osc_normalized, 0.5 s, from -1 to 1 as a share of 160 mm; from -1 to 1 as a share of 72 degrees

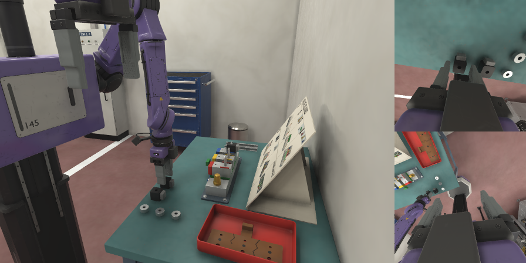R 478 -105 424, 0 0 -100, 0 -100 0, 94. L 337 204 40, 0 0 -100, 18 -98 0, 47. Base. Camera 773 -366 468, -44 82 -35, 88 47 -2

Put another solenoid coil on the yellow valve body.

[0.000, 0.000, 0.000, 0.000, 0.000, 0.000, -1.00, 0.003, 0.008, -0.073, 0.000, 0.000, 0.000, -0.01, 0.000, 0.000, 0.000]
